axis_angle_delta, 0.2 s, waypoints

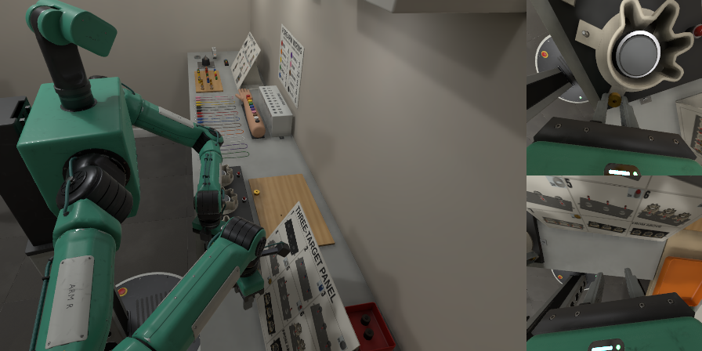R 336 -425 197, 0 0 -100, 15 -99 0, 38. L 323 -114 19, 0 0 -100, 75 -66 0, 22. Base. Camera 215 -825 900, 29 73 -62, 94 -34 3

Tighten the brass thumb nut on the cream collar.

right position: 0.0 0.0 0.0
left position: 0.0 0.0 0.0; rotation: 0.01 0.01 -1.00 5.5; gripper: 0.0
